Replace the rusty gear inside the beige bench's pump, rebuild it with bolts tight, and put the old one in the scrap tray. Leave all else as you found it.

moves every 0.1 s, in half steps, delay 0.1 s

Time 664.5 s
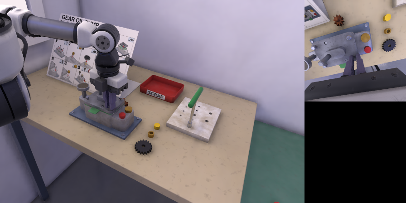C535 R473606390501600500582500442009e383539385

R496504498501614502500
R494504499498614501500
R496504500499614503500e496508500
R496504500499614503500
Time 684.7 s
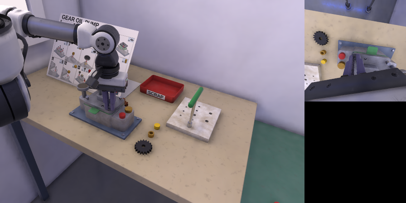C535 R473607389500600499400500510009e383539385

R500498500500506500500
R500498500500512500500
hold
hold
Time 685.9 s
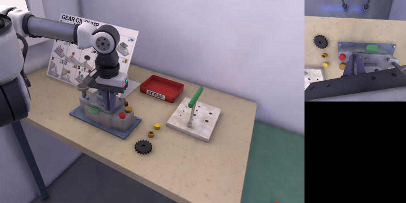C535 R473607389500600499402500521009e383539386

R498500501500510500500
hold
hold
R500500500500508500500
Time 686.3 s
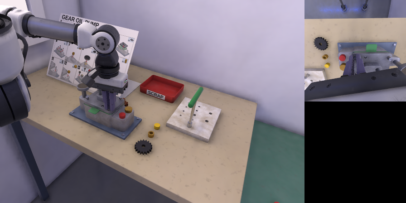C535 R473607389500600499403500525009e383539385

R500500500500512500500
R501500502500510500500
hold
hold
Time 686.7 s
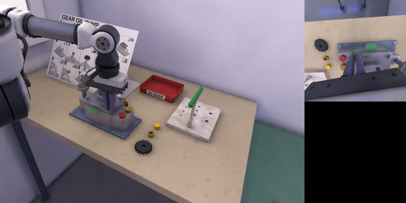C535 R473607389500600499405500530009e383539386

R501500502500508500500
R501500502500512500500
R501500502502510499500
hold
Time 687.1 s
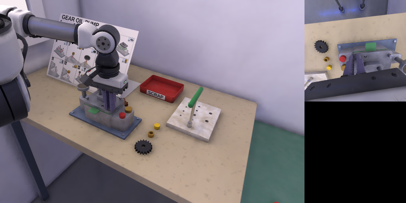C535 R473607389500600499406500535009e383539386

hold
R500500500500508500500
R500500500500512500500
R500500500499510498500
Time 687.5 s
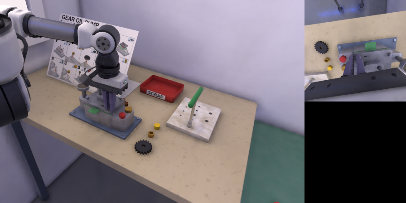C535 R473607389499600499407500538008e383539386

hold
hold
R500500500500508500500
R500500500500514500500
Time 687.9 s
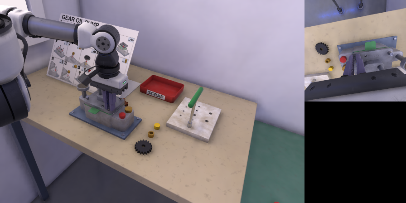C535 R473607389500600499408500540008e383539386

hold
hold
hold
R499500498499508498500
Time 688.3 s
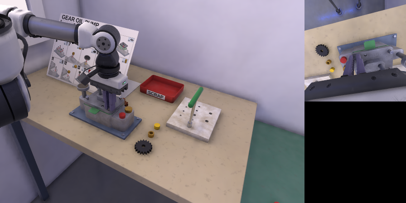C535 R473607389499600499411500545009e383539386

R499502498499512498500
R499502498500510500500
hold
hold
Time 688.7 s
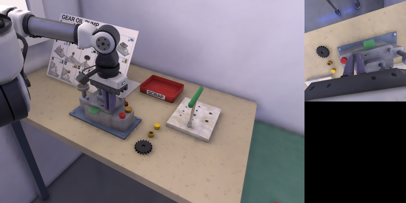C535 R473607389500600499413500549009e383539386

R499502498499502498514
R499502498499502498510
hold
hold
hold
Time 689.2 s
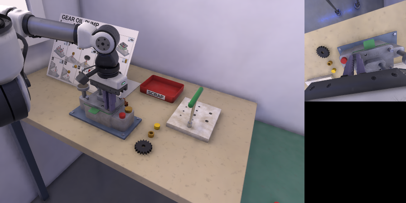C535 R473607389500600499413500550013e383539386

hold
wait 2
R501494502
R501488502503500501500
R501480502
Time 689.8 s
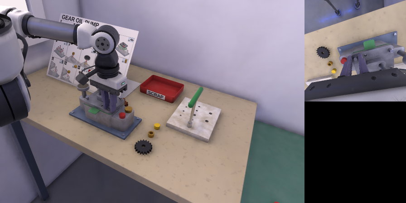C535 R473607389500600499414501550019e382539385

R500474500502496499500
R496474500500474500500
R489478502500448500500
R485486502500422500500
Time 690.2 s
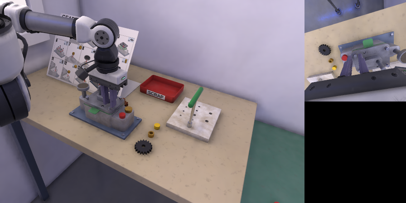C535 R473602389500600500410500544019e382537385

R483494503500404500500
R482496502500394500500
R482496502500390500500e485490483
R482496502499390498500
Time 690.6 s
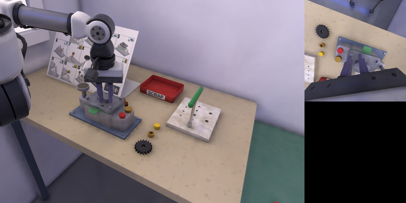C535 R469600390500600500401500483019e380533382

R482498502499392498500
R480496503500392500500
R482496502500390500500
R482496502500390500500
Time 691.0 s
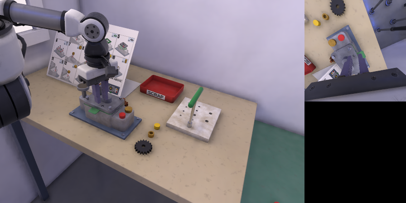C535 R466599390500600500441500419019e376530378

R482498502500392500500
R480498503500392500500
R480500503500392500500
R483500506500392500500
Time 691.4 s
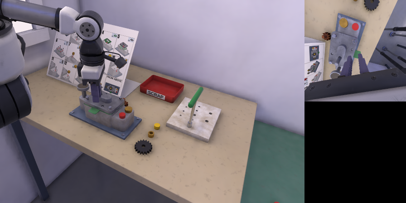C535 R462599391500600500514500401019e374525374

R485502510500390500500e494484487
R487502513500390500500
R487504513500392500500
R487504513500392500500
